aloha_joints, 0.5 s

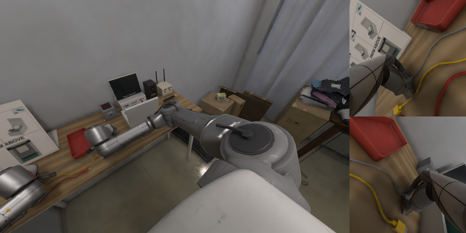R joints 59 27 -79 92 21 -92 75, 681 -83 856, 1 -38 -93, 100 -3 3, 3, tips 17 36 122, 19 64 123, 7 47 72, -11 45 64. L joints 44 51 -66 103 17 -76 60, 676 298 855, 4 37 -93, -100 5 -3, 3, tips 18 -38 122, 19 -65 123, 7 -48 71, -11 -45 63. Torso joints 760. Base. Head -42 44. Camera 117 -54 1462, 53 -48 -70, -67 -74 0
[0.764, 0.894, -1.155, 1.804, 0.288, -1.328, 1.055, 0.02, 0.018, -0.038, 0.122, 0.019, -0.065, 0.123, 0.007, -0.048, 0.071, -0.011, -0.045, 0.063, 1.028, 0.467, -1.372, 1.606, 0.367, -1.610, 1.316, 0.03, 0.017, 0.036, 0.122, 0.019, 0.064, 0.123, 0.007, 0.047, 0.072, -0.011, 0.045, 0.064, 0.760, 0.000, 0.000, 0.000, -0.733, 0.768]

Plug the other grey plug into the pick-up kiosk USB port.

[0.787, 0.916, -1.160, 1.834, 0.315, -1.345, 1.059, 0.00, 0.018, -0.043, 0.120, 0.020, -0.060, 0.121, 0.007, -0.049, 0.068, -0.011, -0.046, 0.060, 1.040, 0.477, -1.354, 1.634, 0.381, -1.636, 1.305, 0.00, 0.017, 0.042, 0.121, 0.020, 0.059, 0.121, 0.007, 0.048, 0.068, -0.011, 0.046, 0.061, 0.758, 0.000, 0.000, 0.000, -0.732, 0.768]
